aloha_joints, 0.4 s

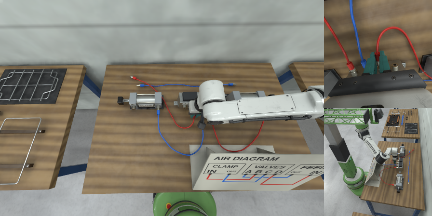R joints 51 78 -131 127 53 -67 87, 683 30 911, 0 0 -100, -2 100 0, 14. Torso joints 585. Base. Head 0 69. Camera 498 195 1480, 36 0 -93, 0 -100 0
[0.891, 1.360, -2.288, 2.211, 0.924, -1.170, 1.521, 0.14, 0.585, 0.000, 0.000, 0.000, 0.000, 1.201]

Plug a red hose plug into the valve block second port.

[0.884, 1.362, -2.278, 2.196, 0.939, -1.166, 1.508, 0.00, 0.585, 0.000, 0.000, 0.000, 0.000, 1.201]
